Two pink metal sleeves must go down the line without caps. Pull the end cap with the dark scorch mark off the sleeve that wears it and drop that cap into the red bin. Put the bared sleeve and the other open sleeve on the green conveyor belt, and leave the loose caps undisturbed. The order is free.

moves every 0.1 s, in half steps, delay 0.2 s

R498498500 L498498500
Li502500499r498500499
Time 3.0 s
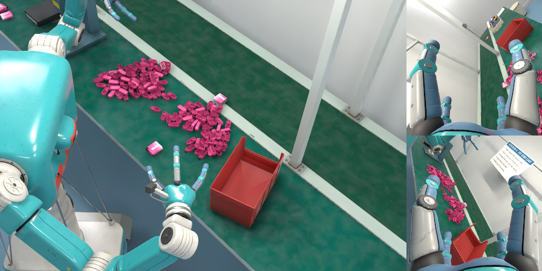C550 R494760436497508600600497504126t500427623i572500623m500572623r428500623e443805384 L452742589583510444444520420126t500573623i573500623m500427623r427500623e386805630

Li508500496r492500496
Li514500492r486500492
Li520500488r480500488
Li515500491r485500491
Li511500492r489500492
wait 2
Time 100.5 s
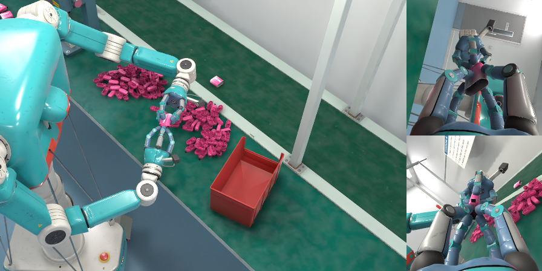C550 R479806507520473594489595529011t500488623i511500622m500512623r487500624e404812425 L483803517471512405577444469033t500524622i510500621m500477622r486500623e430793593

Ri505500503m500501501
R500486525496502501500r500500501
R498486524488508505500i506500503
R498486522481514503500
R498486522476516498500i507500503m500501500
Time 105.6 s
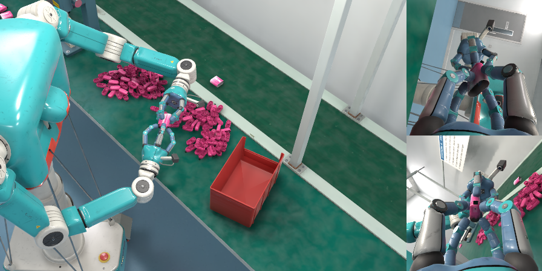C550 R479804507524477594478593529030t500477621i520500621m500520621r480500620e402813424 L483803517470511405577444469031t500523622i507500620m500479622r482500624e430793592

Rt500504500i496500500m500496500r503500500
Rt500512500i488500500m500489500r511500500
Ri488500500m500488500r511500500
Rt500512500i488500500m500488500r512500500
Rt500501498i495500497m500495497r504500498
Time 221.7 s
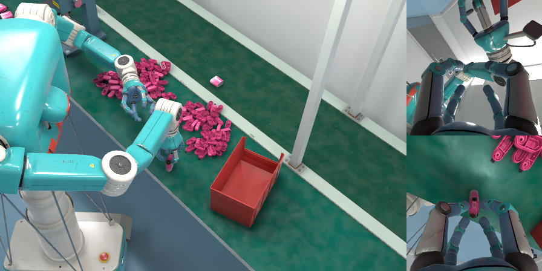C550 R485828498500600498549498413023t500483623i518500623m500519623r482500624e453763435 L463796519532501405590531530049t500532623i531500623m500469623r469500623e389794615

Rt500507497i490500495m500490495r511500495
Rt500514492i480500487m500480487r521500487
Rt500501499i497500499m500497499r502500499
Rt500507496i489500494m500489494r510500494
Rt500498501i502500501m500501501r499500501
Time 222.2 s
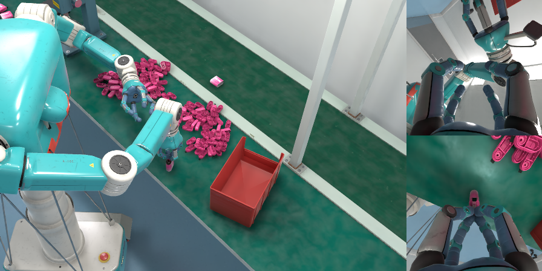C550 R485828498500600498549498413002t500492621i507500619m500507620r494500620e453763435 L463796519532501405590531530049t500532623i531500623m500469623r469500623e389794615

Rt500506497i492500495m500491495r509500495
Rt500511493i485500490m500484489r516500489
Rt500497502i505500503m500504503r495500503
R498500499
R498504499m500504503
R498506499
R500506500
R498510499
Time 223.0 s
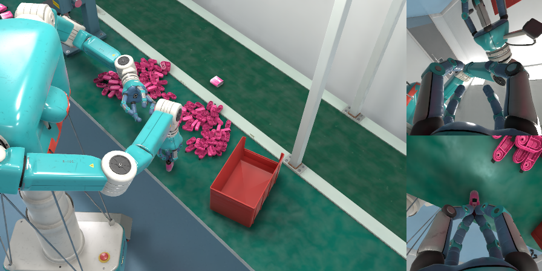C550 R485829498500600498549498413009t500489623i511500622m500511623r490500623e453764435 L463796519532501405590530530049t500532623i531500623m500469623r469500623e389794615

R498512499
R498516499t500499501i502500502r498500501
R498518499
R498522499i503500502m500501500
R499524498t500498501r497500501
R499528498
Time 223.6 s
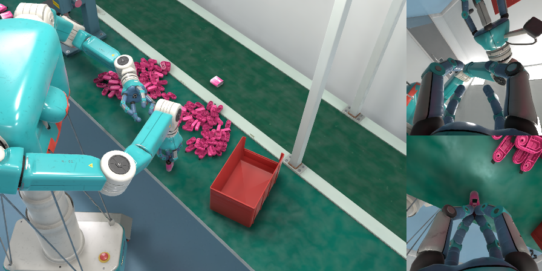C550 R485829498501600498549498413009t500490622i510500622m500512623r490500623e453764436 L462796519532501405590530530049t500532623i531500623m500469623r469500623e389794615

R499530498t500497502i505500503
hold
Ri506500504m500500501r496500502
Rt500496503
Ri507500504
Rt500495503r496500503
R499532496i508500505m500499501r495500503
R499536496t500494503i509500505
R499538498
R499540496t500494503i510500505
R499542496t500493503i511500505
R499544496i512500505
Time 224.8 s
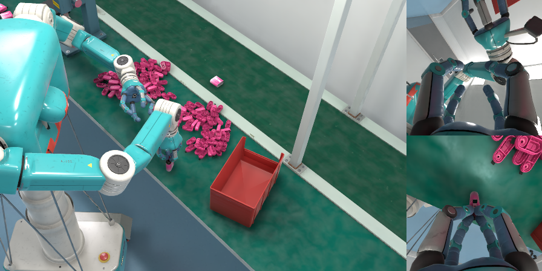C550 R485829499501600498549498413009t500490623i509500622m500512623r489500623e453764436 L462796519532501405590530530049t500532623i531500623m500469623r469500623e389794615

Rr494500503
R499544496499502504500t500499501i513500506
R504500501500500500500t500504499i514500506m500499501 L506500502
Rt500504498i515500506
Rt500503498
Ri500500499r502500500
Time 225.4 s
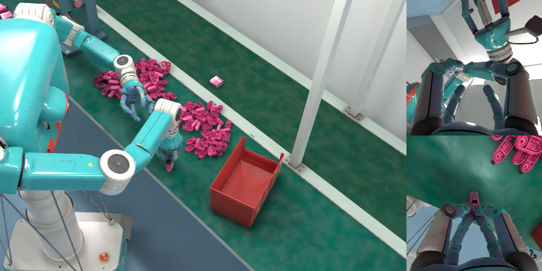C550 R485829499501600498549497413014t500485625i510500623m500512623r487500624e453764436 L462796519532501405590530530049t500532623i531500623m500469623r469500623e389794615

Ri492500497r504500499
Ri491500496r505500498
Ri493500497r505500497
R498494499m500501500r506500497 L498498499
R499492498t500493500i505500499m500509499r498500497
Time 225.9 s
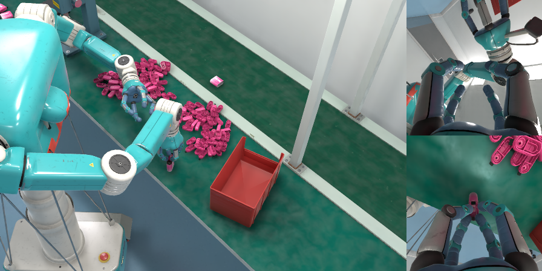C550 R486829499501600498549497413010t500488623i516500625m500511624r484500626e453764436 L463796519532501405590530530049t500532623i531500623m500469623r469500623e389794615

R497492495499502502500t500484500i515500500m500517499r486500499
R495496495r485500500
Rr488500501
R498500499
R498506499
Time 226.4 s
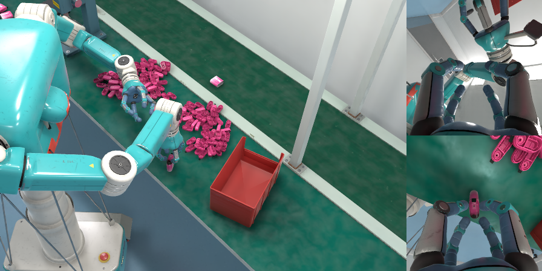C550 R485828498500600498548498412034t500476623i523500623m500523623r478500622e453764435 L463796519532501405590530530049t500532623i531500623m500469623r469500623e389794615

R498510499
R500510500
R499506502
hold
R498498499
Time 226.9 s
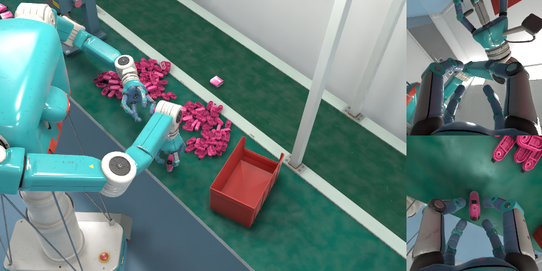C550 R485831498500600498548498412043t500472623i528500623m500528623r473500623e452765436 L463796519532501405590531530049t500532623i531500623m500469623r469500623e389794615

hold
hold
R501498498502496501500
R501502496501492502500
R501502496499492502500
R500500500500494500500
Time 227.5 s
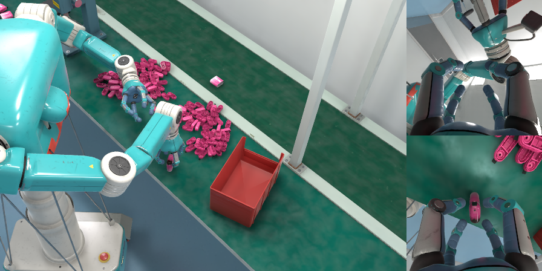C550 R485831498500600498549498413043t500472623i528500623m500528623r473500623e452766436 L463796519532501405590530530049t500532623i531500623m500469623r469500623e389794615

R498498499
hold
hold
Rt500504500i496500500m500497500r504500500
Rt500505500i495500500m500496500r505500500
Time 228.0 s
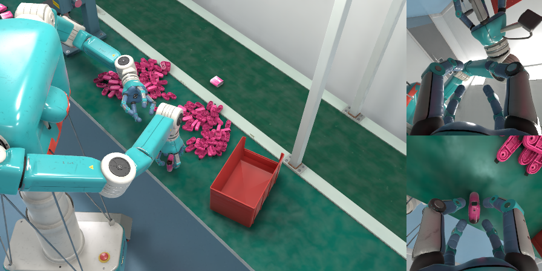C550 R485832497500600498553499415043t500472623i528500623m500528623r473500623e452766435 L463796519532501405590530530049t500532623i531500623m500469623r469500623e389794615

Rt500505500i495500500r505500500
Rt500505500i495500500m500496500r505500500
Rt500505500i495500500m500496500r505500500
Rt500505500i495500500m500496500r505500500
Rt500505500i494500500m500496500r505500500
